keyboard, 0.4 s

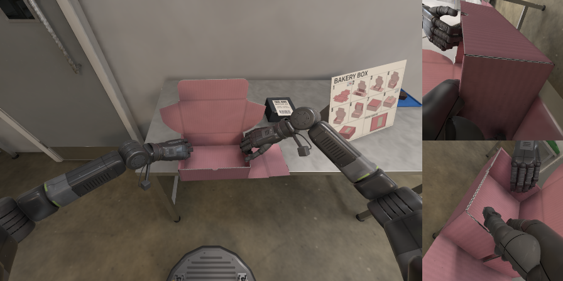R 175 539 391, -2 99 10, -100 -2 4, 0, tips 64 95 80, 22 71 100, 5 73 105, -13 67 100, -31 61 87. L -116 566 415, 7 76 64, -100 10 -1, 6, tips 17 -36 123, 21 -57 124, 4 -58 124, -13 -60 121, -28 -60 109. Base. Head 0 48. Camera 1397, 0 76 65, 100 0 0

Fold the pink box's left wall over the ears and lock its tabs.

L> d1 r7 w1 z3 thumb 1 8 2 index 0 -3 1 middle 0 -3 0 ring 0 -2 0 little 0 -3 1
